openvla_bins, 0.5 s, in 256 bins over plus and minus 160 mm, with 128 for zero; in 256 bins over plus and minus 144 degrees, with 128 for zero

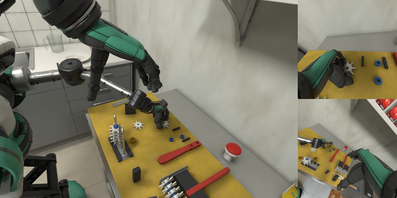R -53 -21 326, -6 80 59, 87 -25 42, 96, tips 15 -12 123, 21 106 124, 4 106 125, -13 107 122, -28 104 102. L 73 122 779, 27 88 40, -51 48 -71, 15, tips 17 -25 107, 17 -66 107, 6 -44 67, -10 -40 59, -21 -40 54. Base. Camera 613, 6 -80 -59

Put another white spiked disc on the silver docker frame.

128 128 128 128 128 128 255 128 128 128 128 128 128 128 128 128 128 128 128 128 128 128 92 84 70 128 129 131 0 128 129 128 128 127 129 128 127 126 127 126 126 128 126 127 128 128 128
